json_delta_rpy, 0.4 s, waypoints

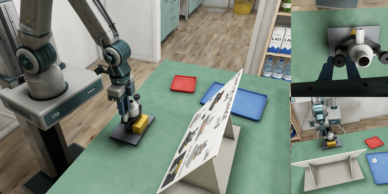R 432 54 139, 1 0 -100, -19 98 0, 25. Camera 891 -442 674, -48 66 -59, 83 56 -4

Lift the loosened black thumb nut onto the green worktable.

{"arm": {"position": {"x": -0.9, "y": 1.1, "z": -1.1}, "rotation": {"roll": 0.0, "pitch": 0.4, "yaw": 49.7}, "grip": 0.00}}
